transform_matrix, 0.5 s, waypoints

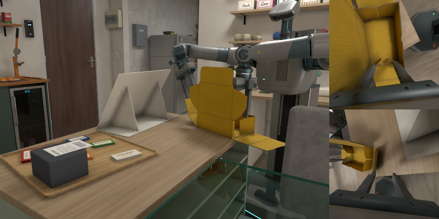R 574 -206 125, 2 47 -88, -4 -88 -47, 60. L 620 148 86, 0 -3 -100, -100 4 0, 66. Base. Camera 1507 824 345, -57 -79 -21, -81 59 0
right matrix: 0.999 -0.042 0.021 0.574 -0.047 -0.883 0.467 -0.206 -0.001 -0.468 -0.884 0.125; gripper: 0.060
left matrix: -0.037 -0.999 0.003 0.620 -0.999 0.037 -0.033 0.148 0.033 -0.005 -0.999 0.086; gripper: 0.066
base: 0.000 0.000 0.000

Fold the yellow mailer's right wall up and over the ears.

right matrix: 0.999 -0.036 0.024 0.575 -0.044 -0.837 0.546 -0.204 0.001 -0.546 -0.838 0.099
left matrix: -0.042 -0.999 -0.004 0.620 -0.999 0.042 -0.033 0.153 0.033 0.002 -0.999 0.079; gripper: 0.073
